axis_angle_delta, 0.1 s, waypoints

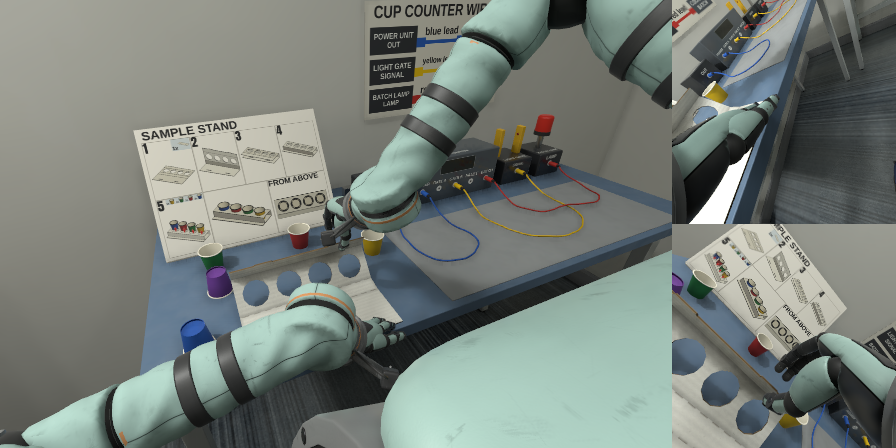R 523 5 116, 28 0 -96, 96 1 28, 26, tips 12 19 104, 18 59 105, 3 58 105. L 330 32 -4, -11 -5 -99, -69 72 4, 25, tips 46 -87 62, 22 -120 81, 4 -129 85. Base. Camera 53 185 444, 80 -31 -51, -38 -93 -4

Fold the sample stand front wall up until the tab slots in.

right position: 0.3 0.1 -0.2; rotation: -0.19 -0.98 0.01 0.5; gripper: 2.2; thumb: 0.1 0.3 0.0; index: 0.0 -0.3 0.0; middle: 0.0 -0.2 0.0
left position: -0.1 0.1 -0.6; rotation: 0.61 0.79 0.00 2.3; gripper: 1.0; thumb: 0.0 0.0 0.0; index: 0.0 0.0 0.0; middle: -0.2 1.1 1.1
base: 0.0 0.0 0.0
